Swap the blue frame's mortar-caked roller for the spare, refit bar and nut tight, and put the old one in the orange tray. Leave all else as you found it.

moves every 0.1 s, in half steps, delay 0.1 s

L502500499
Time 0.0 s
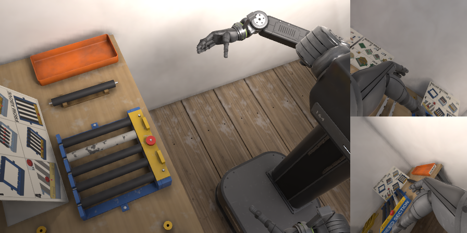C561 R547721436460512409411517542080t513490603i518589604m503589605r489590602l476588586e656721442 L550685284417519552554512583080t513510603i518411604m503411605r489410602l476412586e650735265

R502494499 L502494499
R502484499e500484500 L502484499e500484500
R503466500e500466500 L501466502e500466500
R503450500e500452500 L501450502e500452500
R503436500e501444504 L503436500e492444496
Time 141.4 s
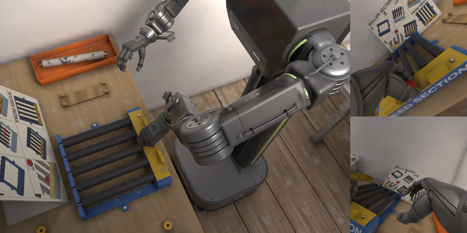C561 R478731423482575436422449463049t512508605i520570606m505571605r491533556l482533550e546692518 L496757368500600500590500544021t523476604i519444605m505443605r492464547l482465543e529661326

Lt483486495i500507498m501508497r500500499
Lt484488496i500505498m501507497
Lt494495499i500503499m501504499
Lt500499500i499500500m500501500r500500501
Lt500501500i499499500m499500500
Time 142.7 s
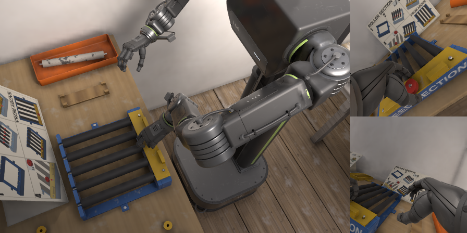C561 R478731422482575436422449463049t512508605i520570606m505571605r491533556l482533550e546692518 L497757368500600500590500543057t516495605i520424605m505425605r492465551l482467547e530661325

Lt498502500m500499500r500500502l500500501
Ll500500501
Lt499500500
Lr500500501l500500501
Lr500501502l501501502
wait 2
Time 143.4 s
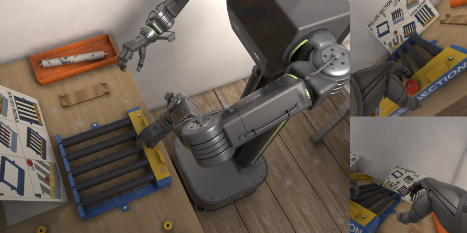C561 R478731422482575436422449463049t512508605i520570606m505571605r491533556l482533550e546692518 L497757368500600500590500543062t513498604i520423605m505423605r492466555l482467550e530661325

L502488499e504496492
L502470499e506484482
L505452496504496499500e508476478
L508444494509486498500e512470470
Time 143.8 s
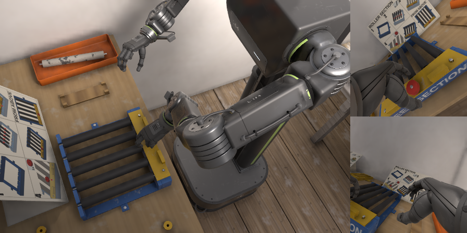C561 R478731422482575436422449463049t512508605i520570606m505571605r491533556l482533550e546692518 L497753368500600500590500544062t513498604i520423605m505423605r492466556l482467550e530659323

L511448488514476499500e516474466
L513460484520466499500
L516472482523462500500
L518478481524458498500
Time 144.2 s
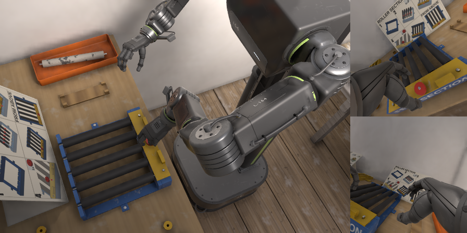C561 R478731422482575436422449463049t512508605i520570606m505571605r491533556l482533550e546692518 L498746366499599511581494558062t513498604i520423605m505423605r492466556l482467550e534655317

L518480481524458498500
L518480481524458498500
L518482481524460498500
L518482481524460498500
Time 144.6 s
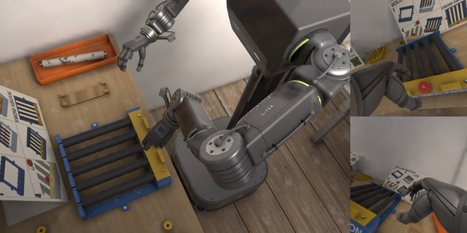C561 R478731422482575436422449463049t512508605i520570606m505571605r491533556l482533550e546692518 L501742363496597524565484575062t513498604i520423605m505423605r492466556l482467550e539656310

L518480481524460498500
L519480482524458498500
L519480482524458498500
L519482482524458498500
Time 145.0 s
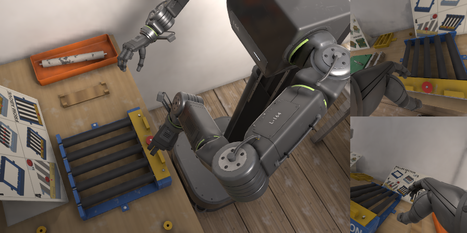C561 R478731422482575436422449463049t512508605i520570606m505571605r491533556l482533550e546692518 L504739361489593536545472585062t513498604i520423605m505423605r492466556l482467550e545656304

L519482482524460498500
L517482483522464498500
L516486487517472499500
L509490492510482500500
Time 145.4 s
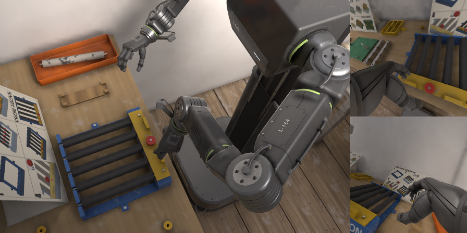C561 R478731422482575436423449463049t512508605i520570606m505571605r491533556l482533550e546692518 L506736358481587545526460588062t513498604i520423605m505423605r492466556l482467550e552657300

hold
hold
hold
hold
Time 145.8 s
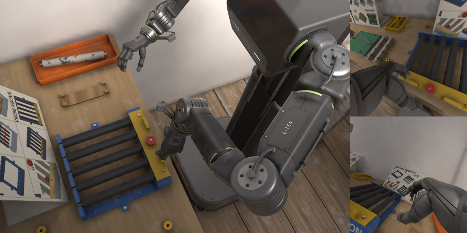C561 R478731422482575436422449463049t512508605i520570606m505571605r491533556l482533550e546692518 L506736358480587546522459588062t513498604i520423605m505423605r492466556l482467550e553657299

hold
hold
hold
hold
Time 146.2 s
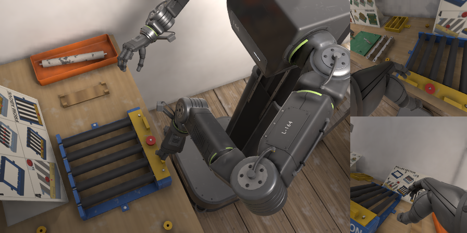C561 R478731422482575436422449463049t512508605i520570606m505571605r491533556l482533550e546692518 L506736358480587546522459588062t513498604i520423605m505423605r492466556l482467550e553657299

hold
hold
hold
hold
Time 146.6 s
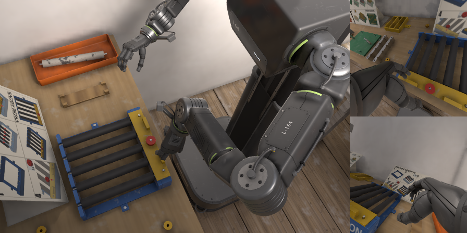C561 R478731422482575436422449463049t512508605i520570606m505571605r491533556l482533550e546692518 L506736358480587546522459588062t513498604i520423605m505423605r492466556l482467550e553657299

done
